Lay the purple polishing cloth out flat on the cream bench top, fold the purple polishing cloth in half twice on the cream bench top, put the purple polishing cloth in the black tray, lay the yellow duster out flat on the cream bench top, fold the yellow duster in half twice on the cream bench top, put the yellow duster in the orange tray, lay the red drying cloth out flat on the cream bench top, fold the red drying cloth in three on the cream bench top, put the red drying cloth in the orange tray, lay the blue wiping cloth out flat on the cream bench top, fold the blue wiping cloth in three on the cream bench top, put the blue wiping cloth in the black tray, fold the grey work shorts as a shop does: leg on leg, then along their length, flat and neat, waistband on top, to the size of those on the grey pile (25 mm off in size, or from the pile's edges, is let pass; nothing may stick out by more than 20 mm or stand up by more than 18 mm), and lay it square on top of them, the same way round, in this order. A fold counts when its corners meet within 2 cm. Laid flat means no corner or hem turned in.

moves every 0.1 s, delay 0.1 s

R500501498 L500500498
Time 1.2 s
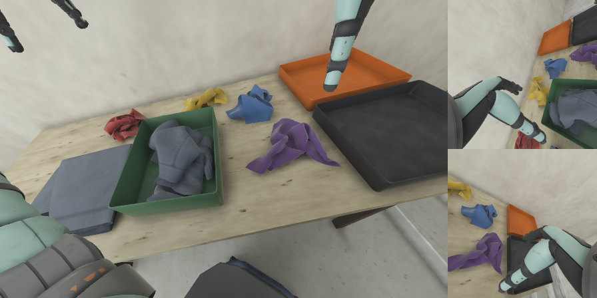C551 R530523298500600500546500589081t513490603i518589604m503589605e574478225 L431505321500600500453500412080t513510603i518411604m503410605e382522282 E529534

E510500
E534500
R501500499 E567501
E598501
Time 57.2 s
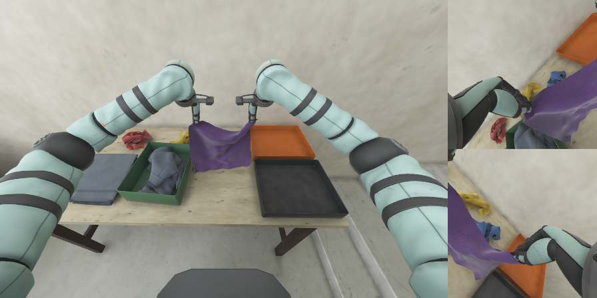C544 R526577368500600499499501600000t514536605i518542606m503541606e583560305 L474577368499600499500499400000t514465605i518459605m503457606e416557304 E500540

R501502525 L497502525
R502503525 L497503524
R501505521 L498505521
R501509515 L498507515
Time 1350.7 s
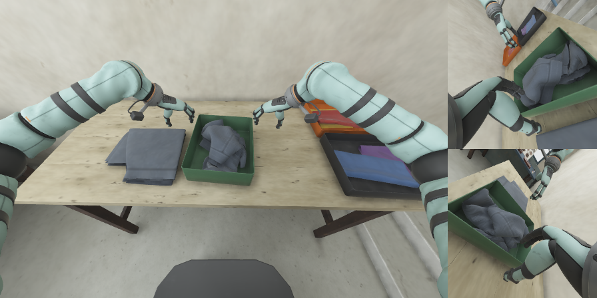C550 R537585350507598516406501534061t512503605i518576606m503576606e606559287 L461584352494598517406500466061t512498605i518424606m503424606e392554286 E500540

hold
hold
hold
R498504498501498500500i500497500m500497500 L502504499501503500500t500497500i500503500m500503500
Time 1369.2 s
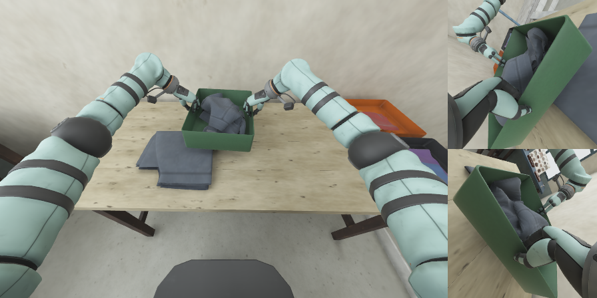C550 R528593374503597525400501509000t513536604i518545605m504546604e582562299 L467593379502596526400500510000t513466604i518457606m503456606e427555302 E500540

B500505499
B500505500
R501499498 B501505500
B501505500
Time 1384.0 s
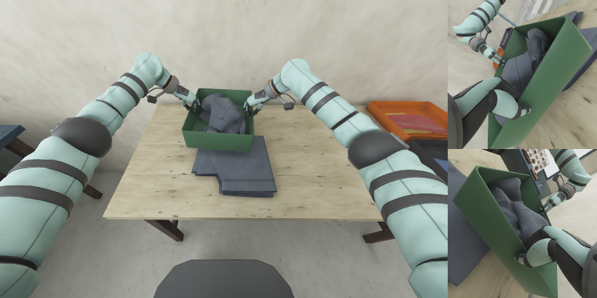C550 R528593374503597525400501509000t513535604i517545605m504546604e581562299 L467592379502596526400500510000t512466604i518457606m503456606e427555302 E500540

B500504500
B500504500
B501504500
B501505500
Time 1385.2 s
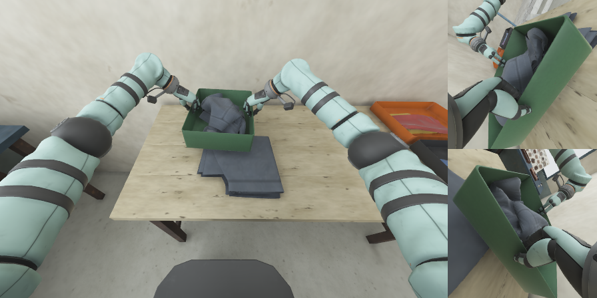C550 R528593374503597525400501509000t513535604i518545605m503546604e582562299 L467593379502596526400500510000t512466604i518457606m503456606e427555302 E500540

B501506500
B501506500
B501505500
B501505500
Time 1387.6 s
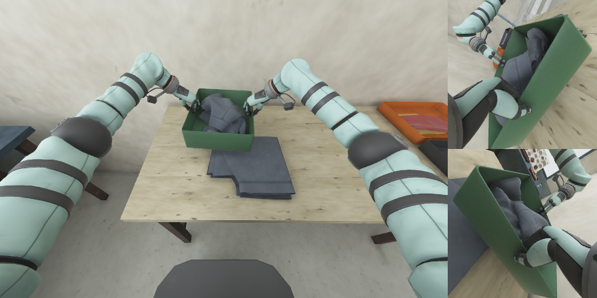C550 R528593374503597525400501509000t513535604i518545605m503546604e582562299 L467593379502596526400500510000t513466604i518457606m502456606e427555302 E500540

B501506500
Lm500508496 B501508500
B501508500
B501507500
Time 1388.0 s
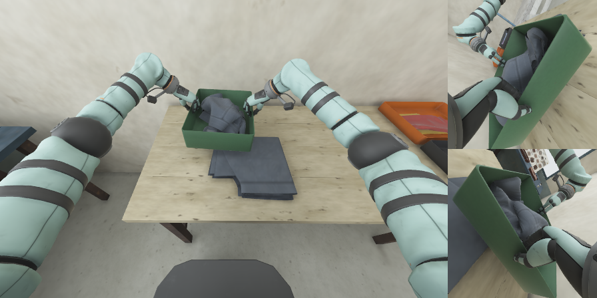C550 R528593374503597525400501509000t513535604i518545605m503546604e581562299 L467592379502596526400500510000t513466604i518457606m503456606e427555302 E500540

B500506500
hold
Lm502507497
hold
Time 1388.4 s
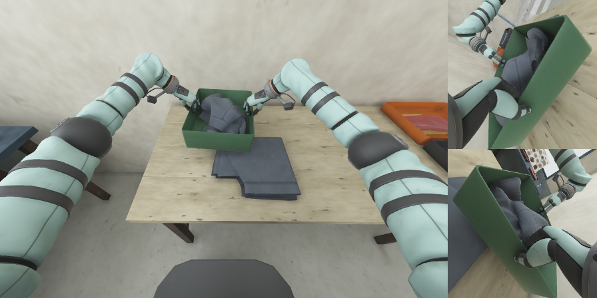C550 R528593374503597525400501509000t513535604i518545605m503546604e582562299 L467593379502596526400500510000t513466604i518457606m502456606e428555302 E500540

B501501500
Lm500508495
B500501500
B500502500
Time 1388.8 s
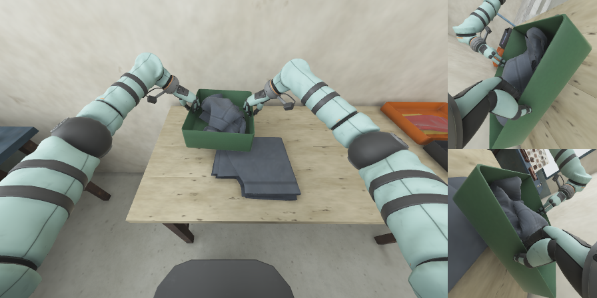C550 R528593374503597525400501509000t513535604i518545605m503546604e581562299 L467593379502596526400500510000t513466604i518457606m503456606e427555302 E500540

Lm502506497 B500503499
hold
B500502500
Lm500508496 B501503501
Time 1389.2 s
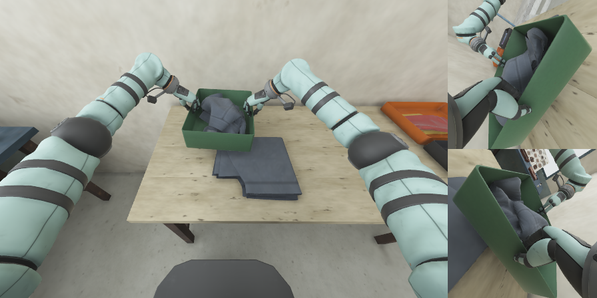C550 R528593374503597525400501509000t513535604i518545605m503546604e582562299 L467593379502596526400500510000t513466604i518457606m504456606e427555302 E500540

Lm500509495 B501504500
B500504500
Lm501508496 B500504500
B501504500
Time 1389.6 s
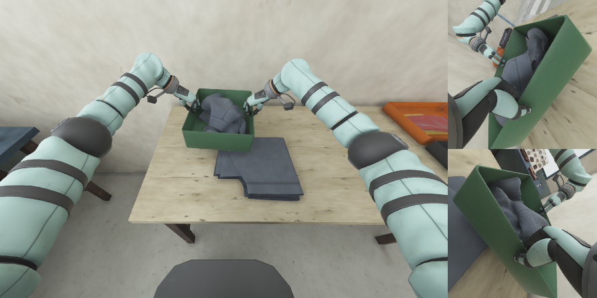C550 R528593374503597525400501509000t513535604i518545605m503546604e582562299 L467593379502596526400500510000t513466604i518457606m503456606e427555302 E500540

B501504500
B500505500
B500505500
B501505500
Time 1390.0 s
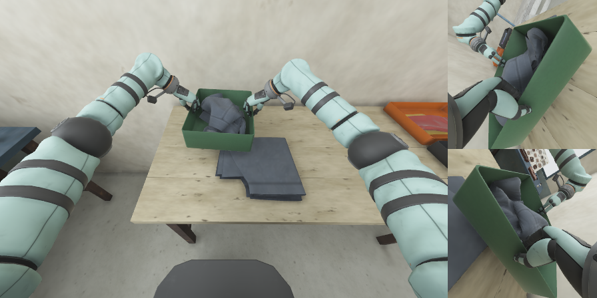C550 R528593374503597525400501509000t513535604i518545605m503546604e581562299 L467593379502596526400500510000t513466604i518457606m503456606e427555302 E500540

B501505500
B501505500
B501505500
B500505499
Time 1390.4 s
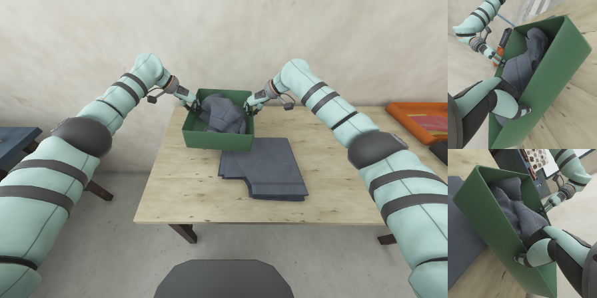C550 R528593374503597525400501509000t513535604i518545605m503546604e582562299 L467593379502596526400500510000t513466604i518457606m503456606e427555302 E500540

B500505499
B501506500
B501506500
B501505500
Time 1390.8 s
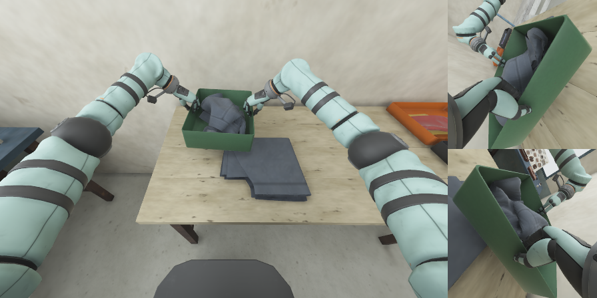C550 R528593374503597525400501509000t513535604i518545605m503546604e581562299 L467592379502596527400500510000t513466604i518457606m503456606e427555302 E500540

B501505500
B500505500
B500505500
B501505500
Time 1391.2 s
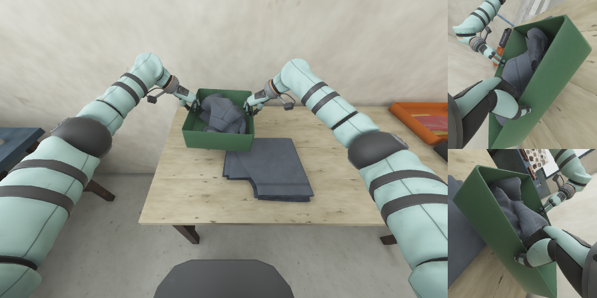C550 R528593374503597525400501509000t513535604i518545605m503546604e582562299 L467593379502596526400500510000t513466604i518457606m503456606e427555302 E500540

B501505500
B500504500
B500504500
Rt504524488 B501504500
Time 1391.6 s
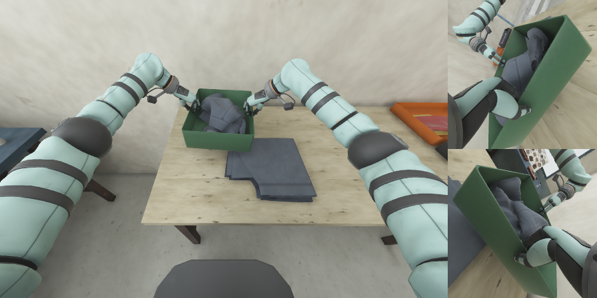C550 R528593374503597525400501509000t513535604i518545605m503546604e582562299 L467593379502596526400500510000t513466604i518457606m503456606e427555302 E500540

B501504500
B500504500
B500504500
B501503500
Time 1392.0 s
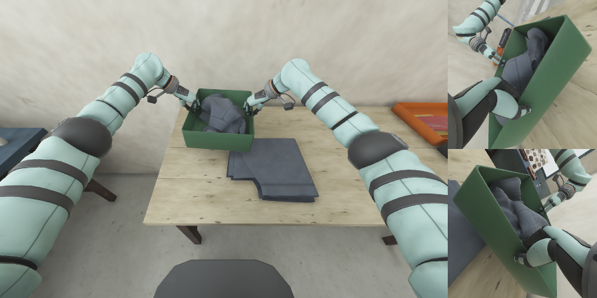C550 R528593374503597525400501509000t514535604i518545605m503546604e582562299 L467593379502596526400500510000t513466604i518457606m503456606e427555302 E500540

B501502500
B500502500
B500502500
B500502500
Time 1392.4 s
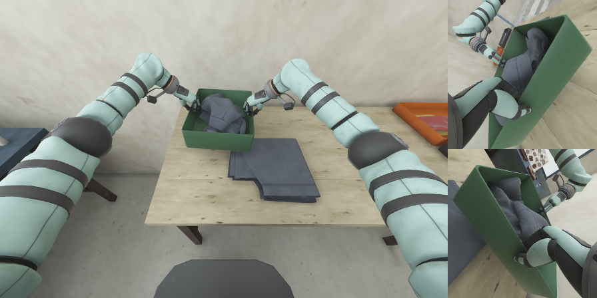C550 R528593374503597525400501509000t514535604i518545605m503546604e581562299 L467593379502596526400500510000t513466604i518457606m503456606e427555302 E500540

hold
B500501500
hold
hold
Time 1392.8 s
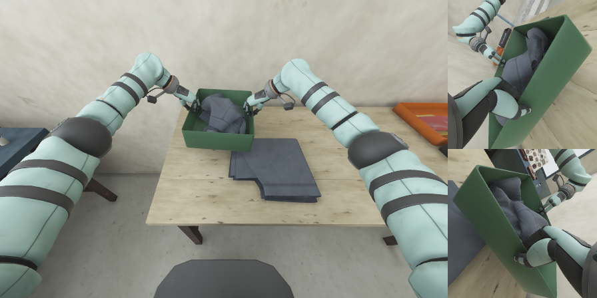C550 R528593374503597525400501509000t514535604i518545605m503546604e582562299 L467592379502596526400500510000t513466604i518457606m503456606e427555302 E500540

B500501500
B501504500
B501506500
B501507500
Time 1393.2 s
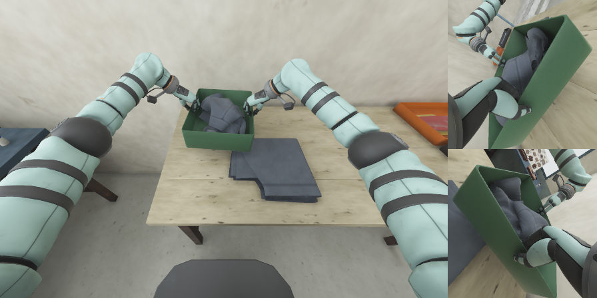C550 R528593374503597525400501509000t514535604i518545605m503546604e581562299 L467592379502596526400500510000t513466604i518457606m503456606e427555302 E500540

B501508500
B501508499
B500506499
hold
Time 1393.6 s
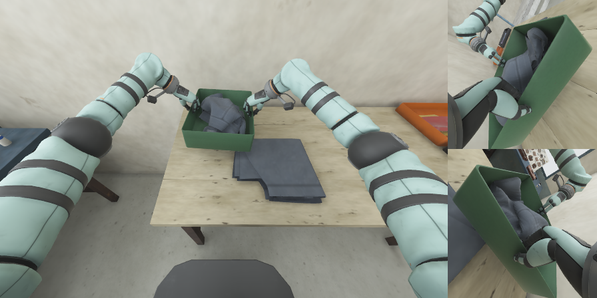C550 R528593374503597525400501509000t514535604i518545605m503546604e582562299 L467593379502596526400500510000t513466604i518457606m503456606e427555302 E500540

hold
hold
B501501500
hold
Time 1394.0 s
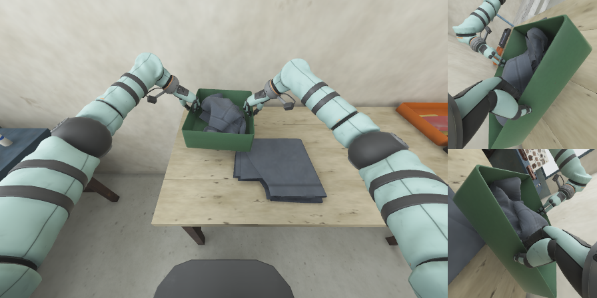C550 R528593374503597525400501509000t514535604i518545605m503546604e581562299 L467592379502596526400500510000t513466604i518457606m503456606e427555302 E500540

B500502500
hold
B500502500
B500503500
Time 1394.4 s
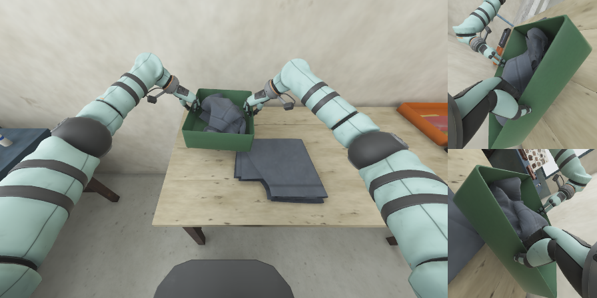C550 R528593374503597525400501509000t514535604i518545605m503546604e582562299 L467593379502596526400500510000t513466604i518457606m503456606e427555302 E500540

B501503500
B501503500
B500503500
B500504500
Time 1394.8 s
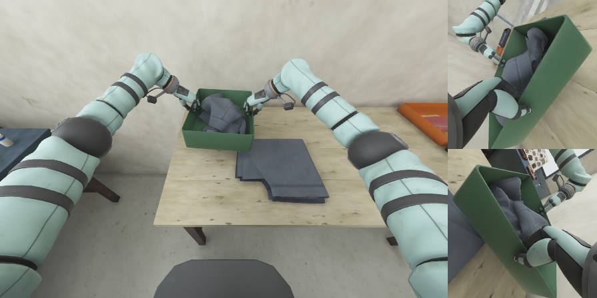C550 R528593374503597525400501509000t514535604i518545605m503546604e582562299 L467593379502596526400500510000t513466604i518457606m503456606e427555302 E500540

B501504500
B501504500
B500504500
B500505500
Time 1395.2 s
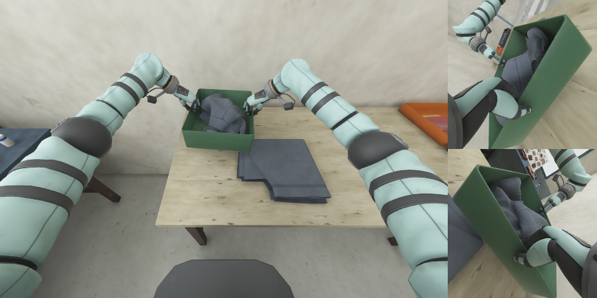C550 R528593374503597525400501509000t514535604i518545605m503546604e582562299 L467592379502596526400500510000t513466604i518457606m503456606e427555302 E500540

B501505500
B501505500
B500505500
B500505500
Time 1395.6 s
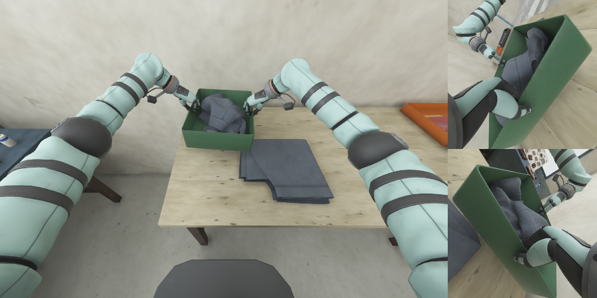C550 R528593374503597525400501509000t514535604i518545605m503546604e582562299 L467592379502596526400500510000t513466604i518457606m503456606e427555302 E500540

B501505500
B501505500
B501505500
B501505500
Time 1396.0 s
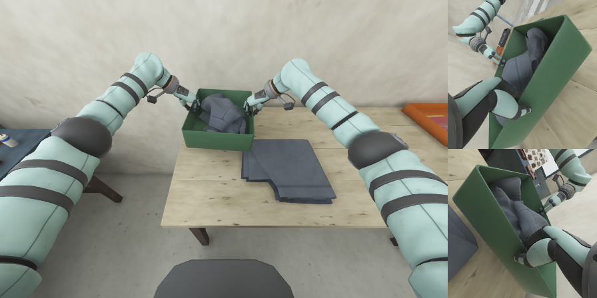C550 R528593374503597525400501509000t514535604i518545605m503546604e582562299 L467592379502596526400500510000t513466604i518457606m503456606e427555302 E500540

B501506500
B500506500
B500505500
B501505500
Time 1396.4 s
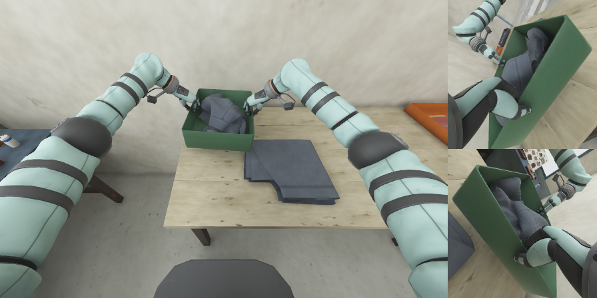C550 R528593374503597525400501509000t514535604i518545605m503546604e582562299 L467593379502596526400500510000t513466604i518457606m503456606e427555302 E500540

B501505499
B500505499
Rt502524487 B500504500
B501504500
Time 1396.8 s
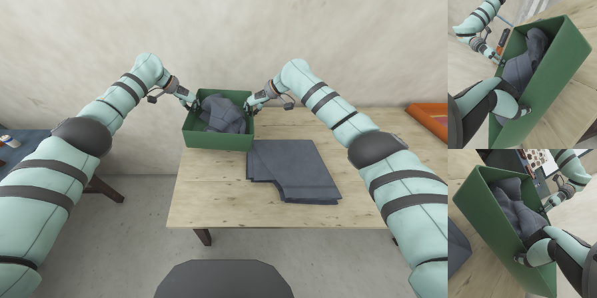C550 R528593374503597525400501509000t514535604i518545605m503546604e581562299 L467593379502596526400500510000t513466604i518457606m503456606e427555302 E500540

B501505500
B501504500
B500504500
B500504500
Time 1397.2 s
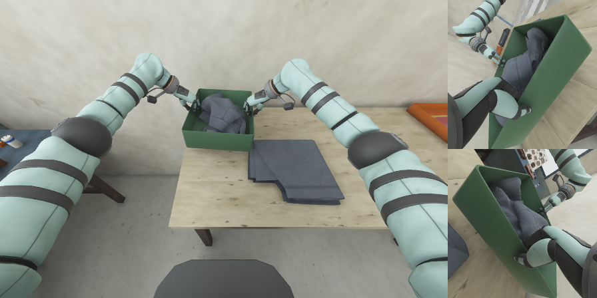C550 R528593374503597525400501509000t513535604i518545605m503546604e582562299 L467593379502596526400500510000t513466604i518457606m503456606e427555302 E500540

B501503500
B501503500
B500503500
hold
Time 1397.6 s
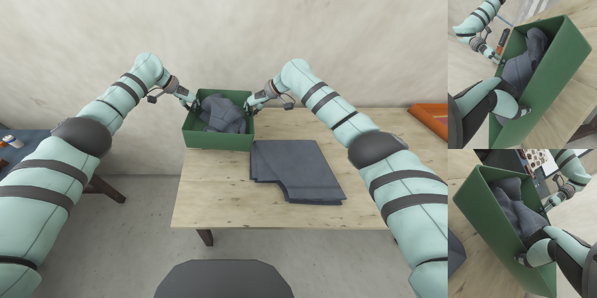C550 R528593374503597525400501509000t513535604i518545605m503546604e582562299 L467592379502596526400500510000t513466604i518457606m503456606e427555302 E500540

B500502500
hold
B500501500
B500501500
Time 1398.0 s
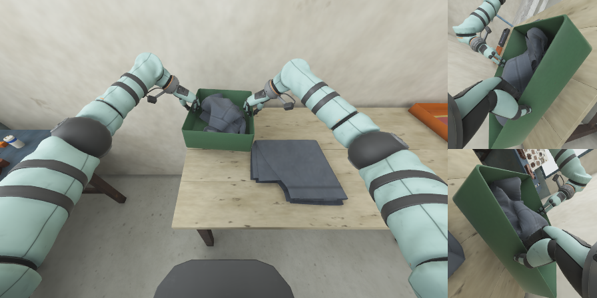C550 R528593374503597525400501509000t513535604i518545605m503546604e582562299 L467592379502596526400500510000t513466604i518457606m503456606e427555302 E500540

hold
hold
hold
B500501500
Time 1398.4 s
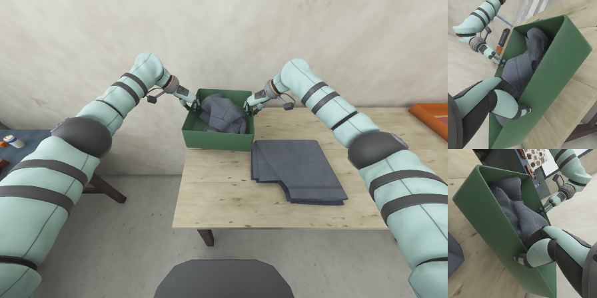C550 R528593374503597525400501509000t513535604i518545605m503546604e582562299 L467592379502596526400500510000t513466604i518457606m503456606e427555302 E500540

hold
hold
hold
hold
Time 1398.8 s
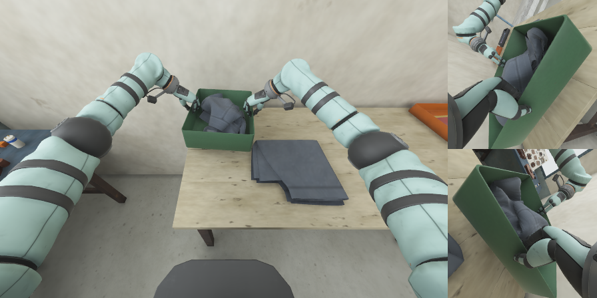C550 R528593374503597525400501509000t513535604i518545605m503546604e582562299 L467593379502596526400500510000t513466604i518457606m503456606e427555302 E500540

R498502498 L498502497
R495505497 L495505497
R492508498 L492508498
R490511498 L489511498
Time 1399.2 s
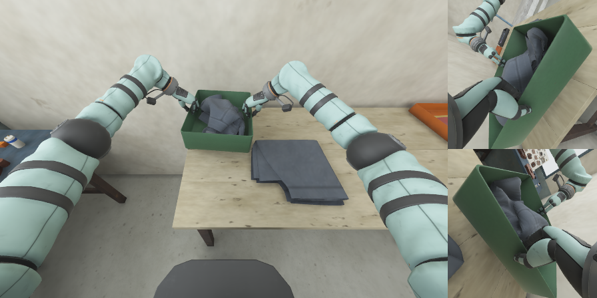C550 R527595374503597525400501509000t513535604i518545605m503546604e581563299 L465594379502596526400500510000t513466604i518457606m503456606e426556302 E500540

R490512498 L489512498
R491512498 L490512497
R494512498 L493512497
R497512498 L497512498
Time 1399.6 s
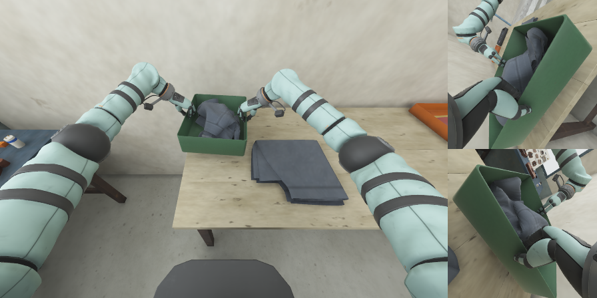C550 R522600374503597525400501509000t513535604i518545605m503546604e578566299 L461600379502596526400500510000t513466604i518457606m503456606e425559301 E500540

R500512499 L499512497
R501512500 L501512497
R501512499 L501511498
R500511498 L500511498
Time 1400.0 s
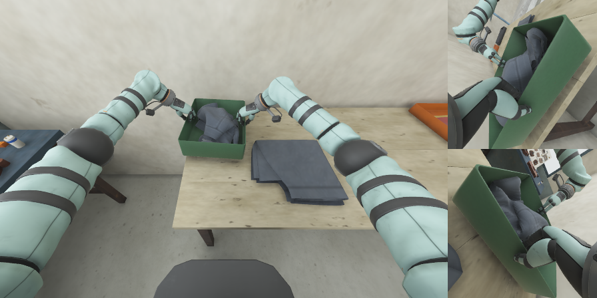C550 R522606374503597525400501509000t513535604i518544605m503546604e577569299 L461606378502596526400500510000t513466604i518457606m503456606e425562300 E500540

R500509498 L499509498
R500506498 L500506498
R500503498 L500503498
hold
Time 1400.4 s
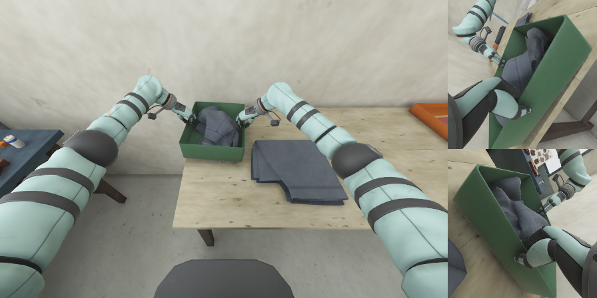C550 R522610374503597525400501509000t513535604i518545605m503546604e576571298 L461610379502596526400500510000t513466604i518457606m503456606e427563301 E500540

R501499498
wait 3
R500501498 L500501497
R500502498 L500502498
R500503498 L500502498
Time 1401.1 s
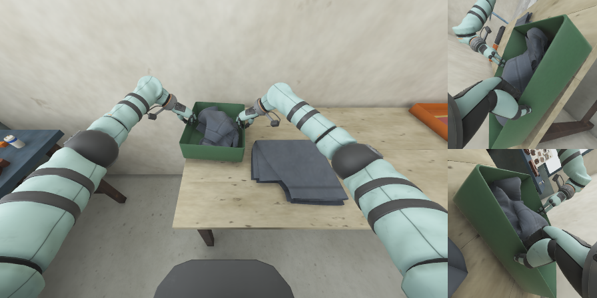C550 R522610374503597525400501509000t513535604i518545605m503546604e576571298 L461610379502596526400500510000t513466604i518457606m503456606e427563300 E500540

R501503498 L500502498
R500503498 L500503498
R500503499 L500503497
hold
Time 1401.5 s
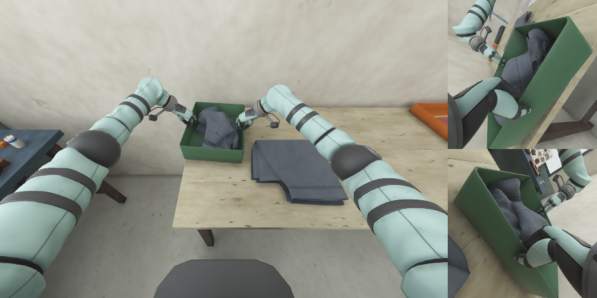C550 R522612374503597525400501509000t513535604i518545605m503546604e576572298 L461612379502596526400500510000t513466604i518457606m503456606e429564301 E500540

hold
hold
R500500499 L500500498
hold
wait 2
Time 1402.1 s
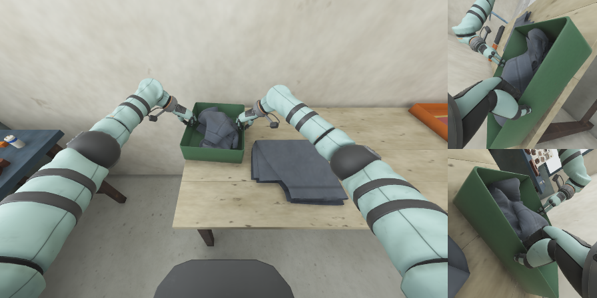C550 R522612374503597525400501509000t513535604i518544605m503545604e576572298 L461612379502596526400500510000t513466604i518457606m503456606e428564301 E500540

L500499498
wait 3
Rt503523488m501495497 Lt503476488i498520490
Rt501512496i499490496m500497499 L500500498t501488496i499510496m500504498
Rt500499500i500501500m499500500 Lt500501500i500499500m500499500
Rm500501500
Rt500499500i500501500m500502500 Lt500501500i500499500m500498500
Rt500499500i500502500m500502500 Lt500501500i500498500m500498500
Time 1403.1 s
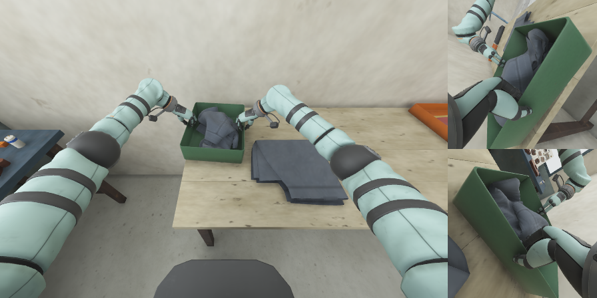C550 R522612374503597525400501509001t513533604i518546605m503547604e576572298 L461612379502596527400500510001t513469605i518455606m503455606e428564301 E500540

Rt500497500i500503500m500503500 Lt500503500i500497500m500497500
Rt500489500i500510500m500509501 Lt500509499i500490499m500491499
Rt500485500i500514500m500514501 Lt500513499i500486499m500487499
Rt500487500i500513500m500512500 Lt500513500i500485500m500486500
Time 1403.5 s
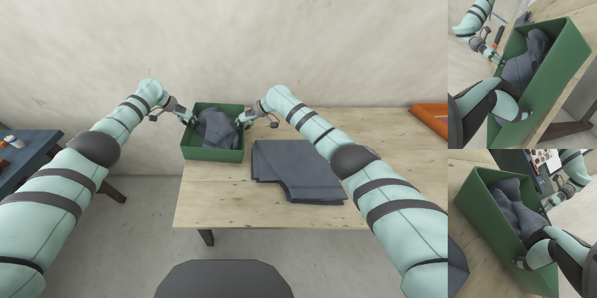C550 R522612374503597525400501509014t513526604i518553605m503553605e576572298 L461612379502596527400500510013t513474604i518449605m503448605e428564301 E500540

Rt500492500 Li500491500
Ri500503500
hold
hold
hold
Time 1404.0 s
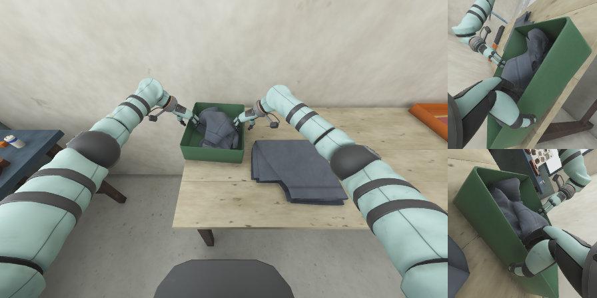C550 R522612374503597525400501509034t513516604i518563605m503563605e576572298 L461612379502596527400500510035t512485604i518437605m503437606e428564301 E500540

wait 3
R501496497 L500495497
R501490496 L500489495
R501481495 L500482494
R500475493 L501476493
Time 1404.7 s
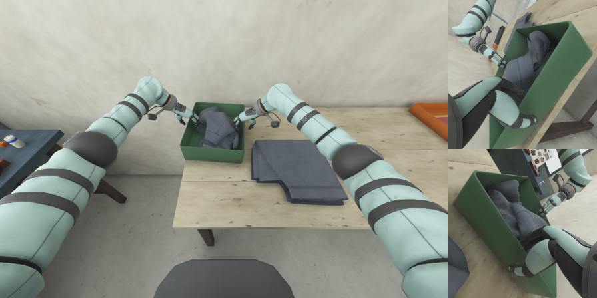C550 R522610373503597525400501509034t513516604i518563605m503563605e577571298 L461609378502596527400499510035t512485604i518437605m503437606e426564300 E500540

R499477492500502501500 L501476492500497498500
R499481493500504502500 L501480492500494497500
R499488493500507504500 L501488491500491496500
R499494492499510506500 L502495489499487495500
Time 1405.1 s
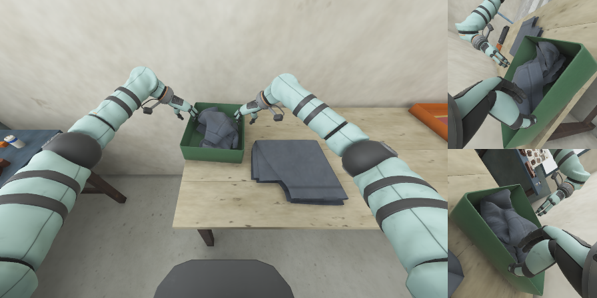C550 R522600371503597525401500512034t513516604i518563605m503563605e581568298 L461599376503596527400501505035t512485604i518437605m503437606e418563298 E500540

R500497492499511506500 L502498488499485494500
R500498492500511506500 L502498488499485493500
R500498491500511506500 L502498488499485493500
R500498491499511506500 L502499489499485493500
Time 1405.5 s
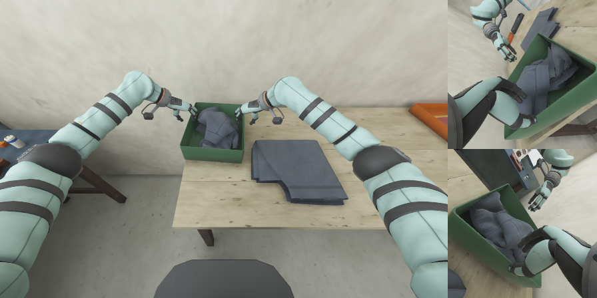C550 R522597368499597525404491528034t513516604i518563605m503563605e588570295 L462597371505596527402510483035t512485604i518437605m503437606e407567293 E500540

R500498492499511506500 L502498489499485494500e482500489
R500498492500511506500 L503498489499485494500
R499498492500511506500 L503499489499485493500
R499497492500512506500 L502498489500485493500
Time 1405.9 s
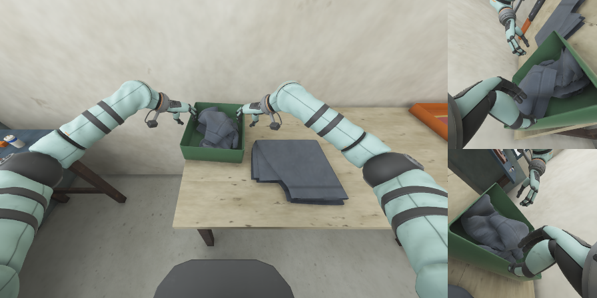C550 R521596364494597525412483544034t513516604i518563605m503563605e593572292 L463596367507596527410518460035t512485604i518437605m503437606e398567287 E500540

R500497492499512506500 L502499488500485494500
R500498491499511506500 L502498488499485494500
R500498491500511506500 L502498489499485494500
R500498492500511506500 L503498488499485494500
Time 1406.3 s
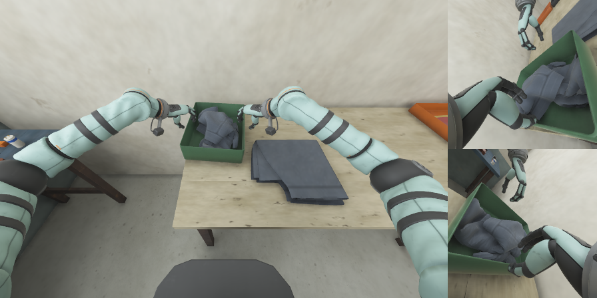C550 R521595361490596525423476560034t513516604i518563605m503563605e597574289 L464595362510595528424526440035t512485604i518437605m503437606e393568283 E500540

R500497492500511506500 L503498488499484494500
R500498491500511505500 L503498488499484494500
R499498491500511505500 L502498488499485494500
R499499492499511506500 L502497489499485494500
